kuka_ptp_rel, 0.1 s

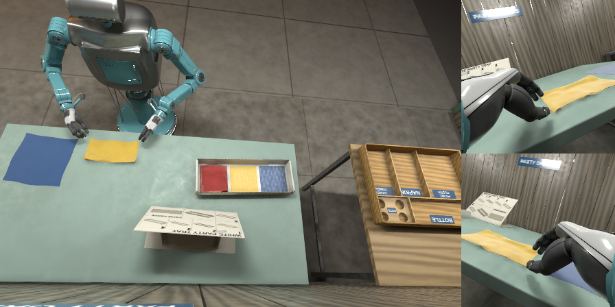R joints 3 35 -18 127 15 -27 44, 489 -142 842, 46 56 -69, 83 0 56, 27, tips 15 26 124, 21 68 126, 4 68 125. L joints 2 34 -15 128 19 -28 39, 488 147 843, 46 -55 -70, -83 0 -55, 27, tips 15 -26 124, 21 -68 125, 4 -68 125. Torso joints 225. Base. Camera 1134 469 2076, -42 11 -90, -1 99 13

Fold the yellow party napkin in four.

R: PTP_REL {A1 -0.46, A2 1.45, A3 1.13, A4 1.51, A5 0.91, A6 -1.56, A7 0.72}
R: GRIP(26.7)
L: PTP_REL {A1 -0.60, A2 0.76, A3 1.20, A4 1.69, A5 0.32, A6 -2.01, A7 0.70}
